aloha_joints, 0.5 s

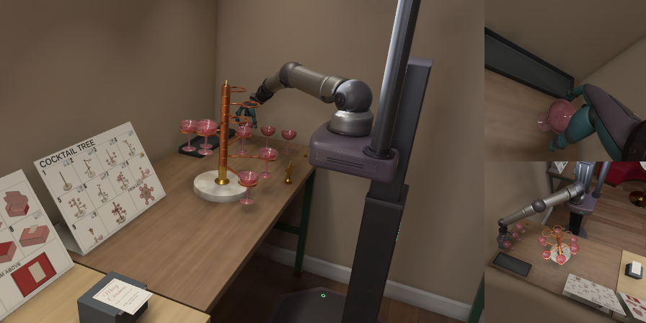R joints 38 91 -40 27 79 47 -63, 635 -495 102, 0 1 -100, 98 -20 -1, 95, tips 15 -8 124, 24 102 126, 7 101 125, -10 40 66, -21 39 59. Torso joints 783. Base. Camera -151 1326 775, 37 -84 -41, -90 -42 6
[0.664, 1.581, -0.700, 0.464, 1.372, 0.823, -1.105, 0.99, 0.015, -0.008, 0.124, 0.024, 0.102, 0.126, 0.007, 0.101, 0.125, -0.010, 0.040, 0.066, -0.021, 0.039, 0.059, 0.783, 0.000, 0.000, 0.000]

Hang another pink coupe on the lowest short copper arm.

[0.663, 1.584, -0.697, 0.465, 1.373, 0.819, -1.110, 0.93, 0.015, -0.002, 0.124, 0.024, 0.099, 0.126, 0.007, 0.096, 0.125, -0.010, 0.040, 0.066, -0.022, 0.039, 0.058, 0.783, 0.000, 0.000, 0.000]
